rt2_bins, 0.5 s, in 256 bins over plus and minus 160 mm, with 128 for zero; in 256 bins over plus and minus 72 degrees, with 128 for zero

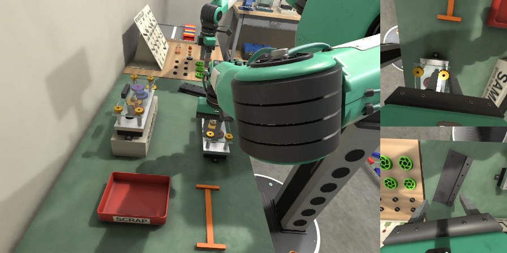R 431 -367 155, 0 0 -100, -21 98 0, 80. L 417 111 101, 0 -1 -100, 100 -6 0, 25. Base. Camera 519 657 552, -5 -79 -62, -99 -2 10

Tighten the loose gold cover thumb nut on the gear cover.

0 128 128 128 128 128 128 70 129 129 128 128 128 29 211 128 128 128
